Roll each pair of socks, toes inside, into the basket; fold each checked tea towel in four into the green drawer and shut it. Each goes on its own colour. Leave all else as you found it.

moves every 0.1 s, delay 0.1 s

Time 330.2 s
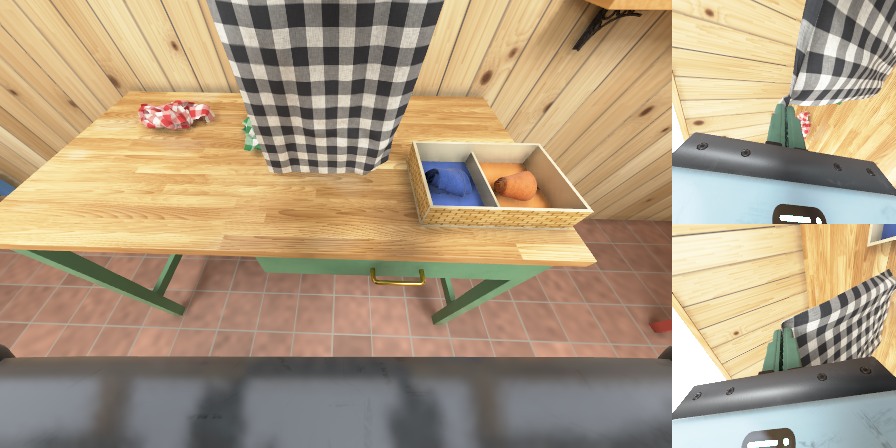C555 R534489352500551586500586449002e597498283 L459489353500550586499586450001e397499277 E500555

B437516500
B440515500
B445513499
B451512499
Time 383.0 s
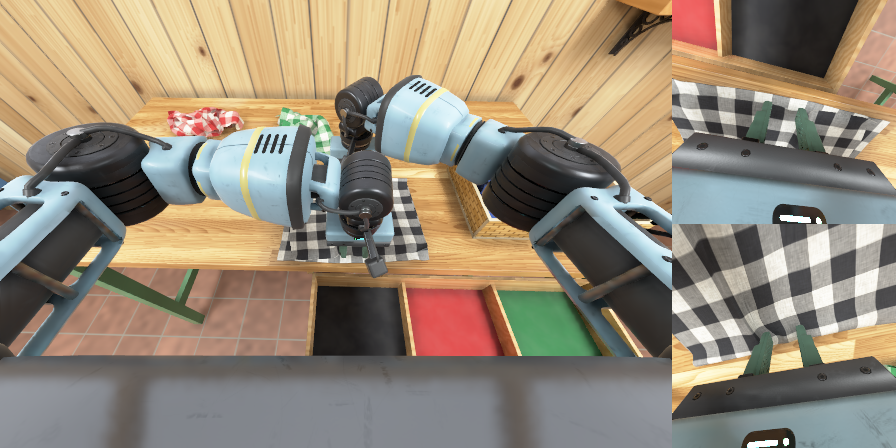C555 R513609360499600504400499502034e565550301 L512609307500600507400500501034e435547301 E500555

R501503500
hold
hold
L500501500
R500502501 L500502500
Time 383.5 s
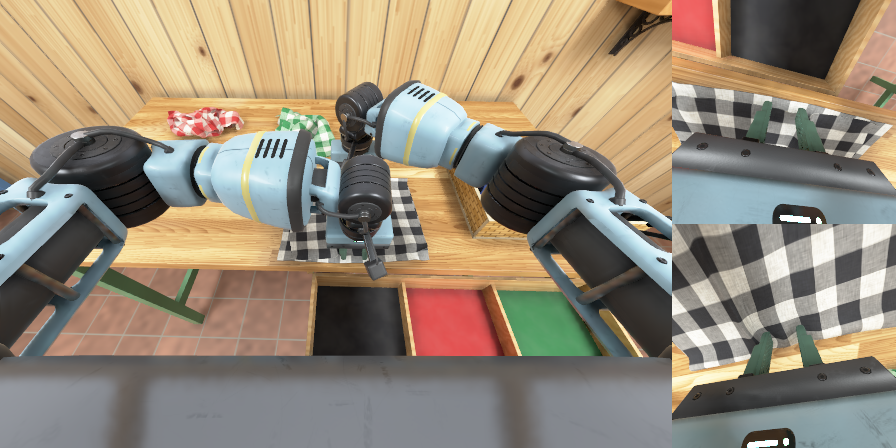C555 R513611360499600504400499502034e565551301 L512610307500600507400500501034e435548301 E500555

R500503501 L500502500
R500503500 L500502500
R500504500 L500503501
L500503501
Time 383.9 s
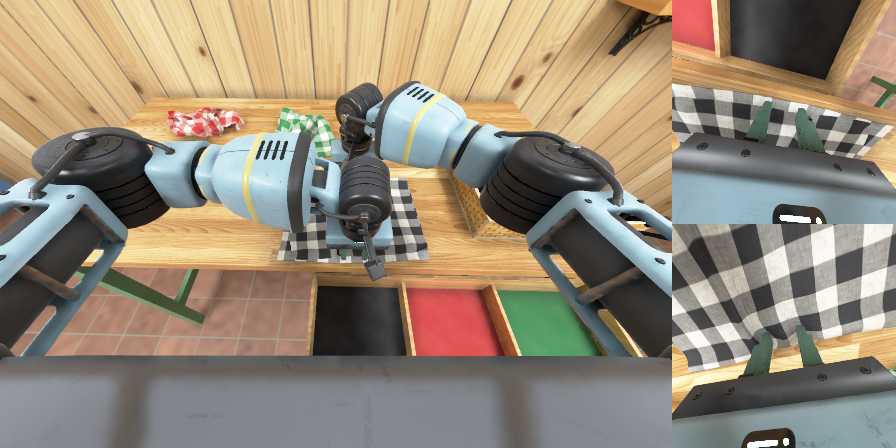C555 R513611360499600504400499503034e565551301 L512611307500600507400500501034e435548301 E500555

R500503500500500500496 L500503500500499500496
hold
L500503501500500500500
hold
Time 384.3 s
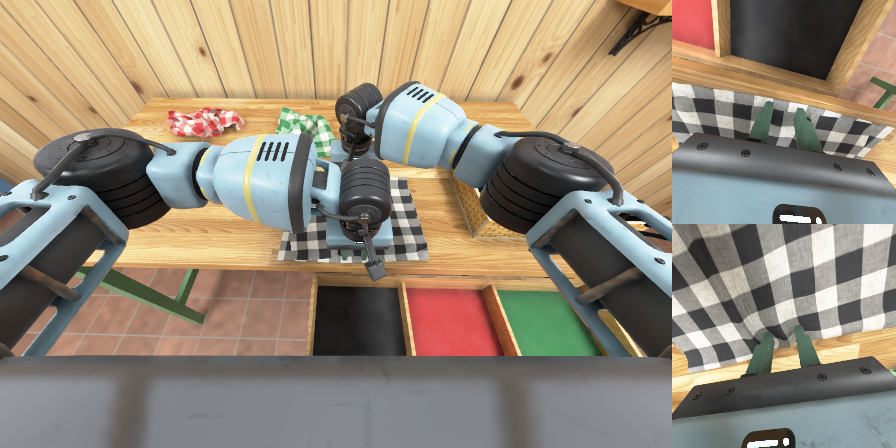C555 R513611360499600504400499503030e565551301 L512611307500600507400500500030e435549301 E500555

R500503500499500500497 L500503500500500500496
hold
R499503500500500500500 L500502500
hold
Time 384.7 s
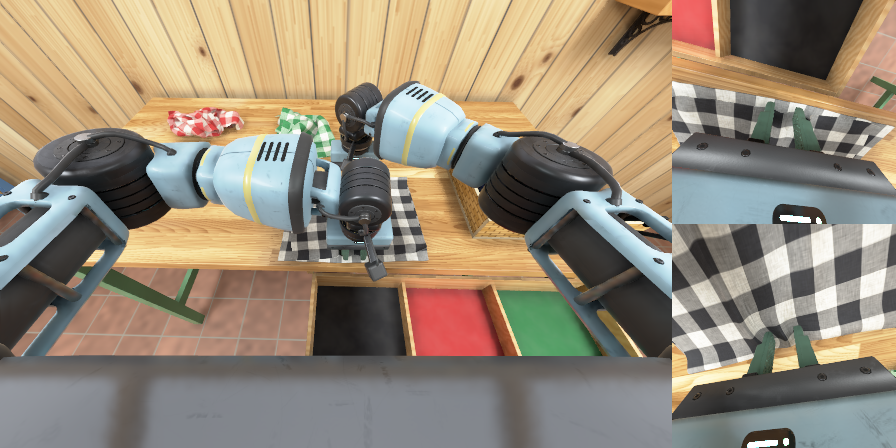C555 R513611360500600503400500503027e564551301 L512611307500600507400500500027e435549301 E500555

R500503500500500500496 L500503500500500500497
hold
hold
hold
R500503500500500500496 L499502500500500500496
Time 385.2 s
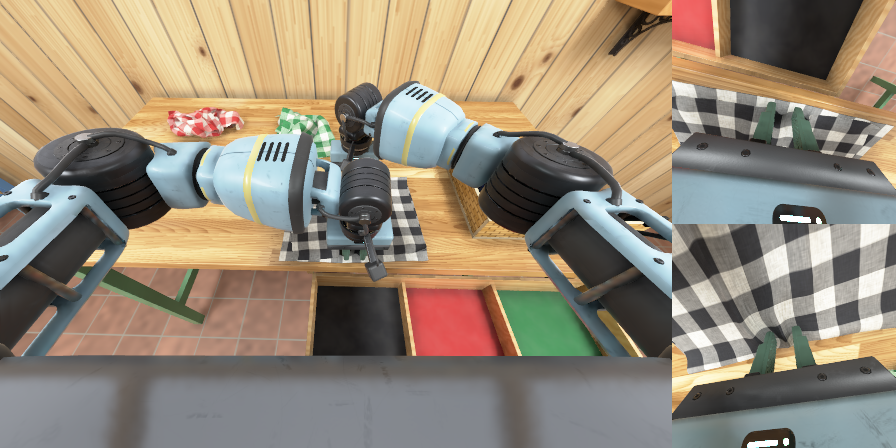C555 R513611360500600503400500503024e564551301 L512611307500600507400500500024e435548301 E500555

hold
hold
L500503500
R500504500500500500497 L500503500499500500497
hold
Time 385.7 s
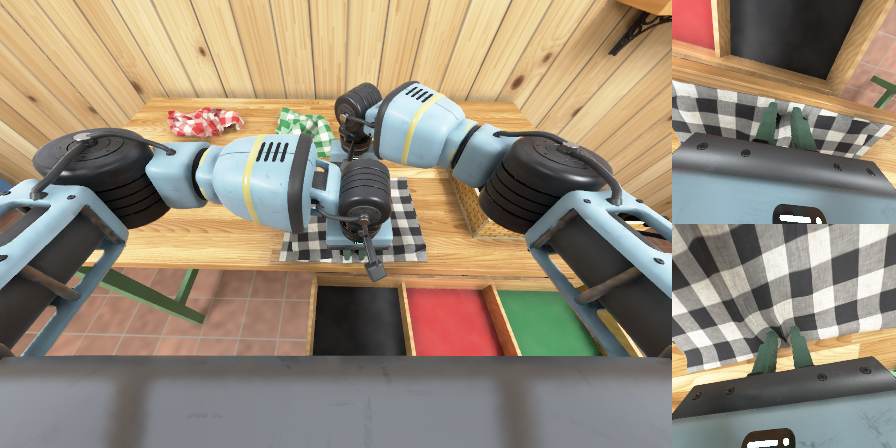C555 R513611360500600503400500503020e564551301 L512611307500600508400500501020e435548301 E500555

R500503500
hold
R500503500500500500496 L500502500500500500496
hold
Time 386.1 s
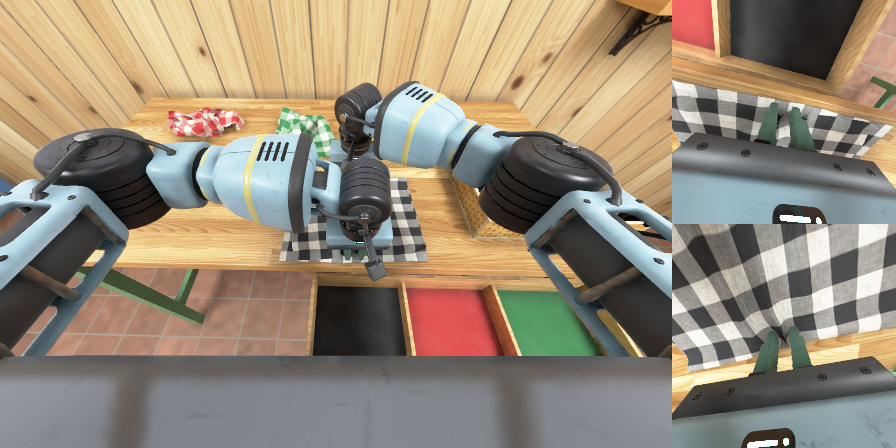C555 R513611360500600504400500503014e564551301 L512611307500600507400500501014e435549301 E500555

L500503500
hold
R501503500500500500497 L500503500500500500496
R501504500500500500506
R500503500499500500490 L500502500
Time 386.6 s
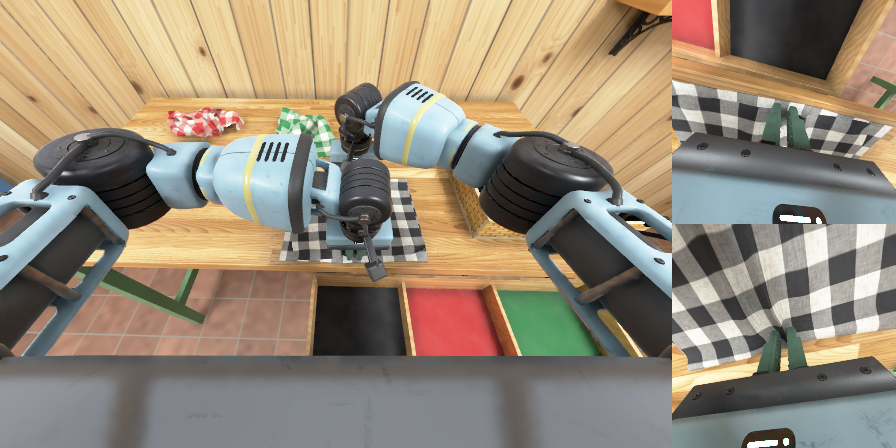C555 R513611360500600504400500503010e565551301 L512611307500600508400500501010e435549301 E500555

hold
R500504500500500500506 L500503501499500500497
L500503500500500500506
R501503500
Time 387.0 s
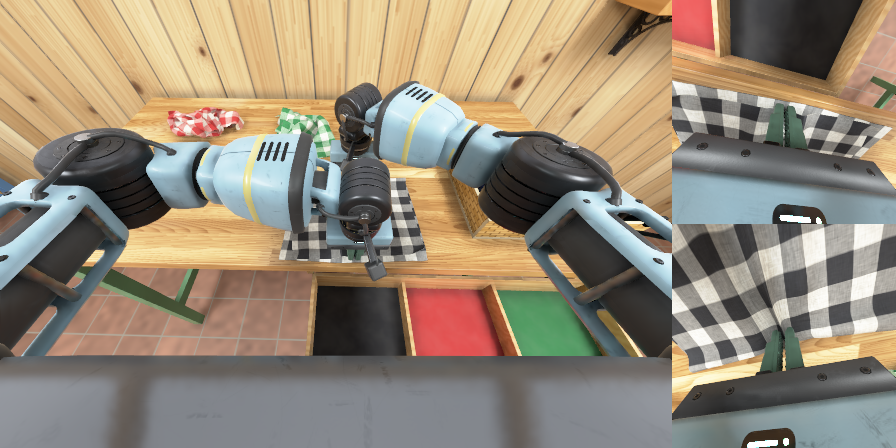C555 R513611360500600503400500503006e564551301 L512611307500600507400500501004e435549301 E500555

hold
R500503501500500500497 L499502501499500500497
hold
L500503500500500500505
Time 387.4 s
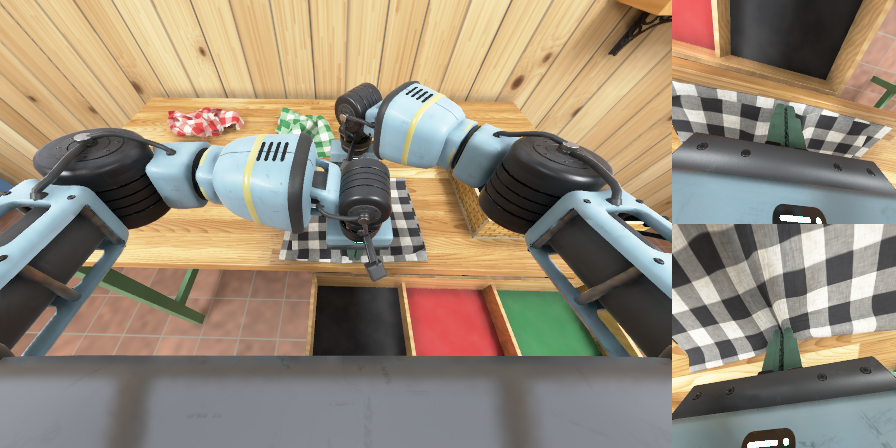C555 R513611360500600503400499503002e564551301 L512611307500600507400500501002e435548301 E500555

R501503500500500500504
R501503500500500500495 L499503500500500501495
hold
R500504500
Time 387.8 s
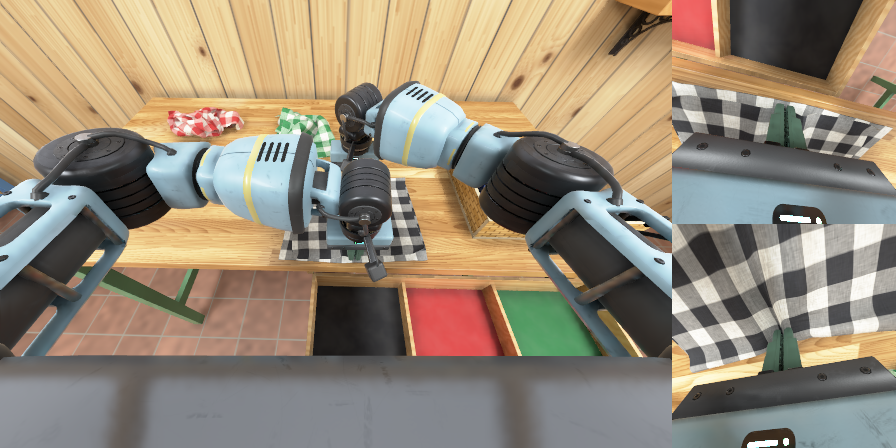C555 R513611360499600504400499503002e565551301 L512611307500600508400500501002e435548301 E500555

L500502500
hold
R500503500 L500503500
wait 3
L500500500500500500514
L500500500499500500515
L499500500
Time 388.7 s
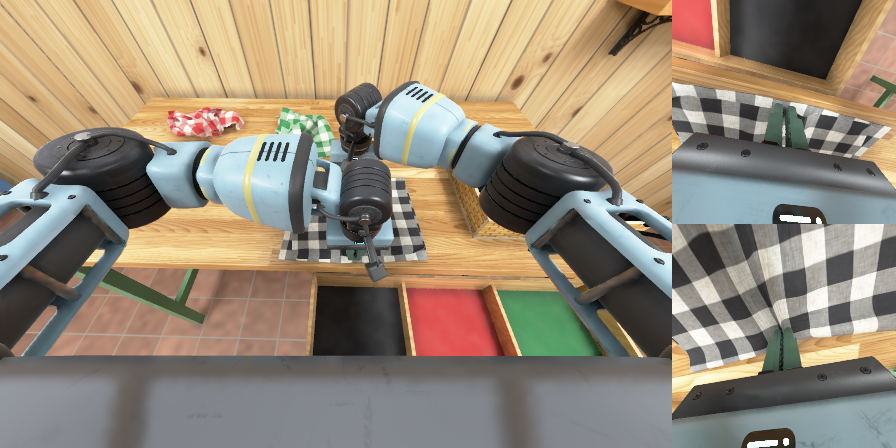C555 R513611360500600504400500503002e564551301 L512611307500600508400500501014e435548301 E500555

L499499500501500500507
L499498501505500500500
L499498501508500500507
L500498501510500500500
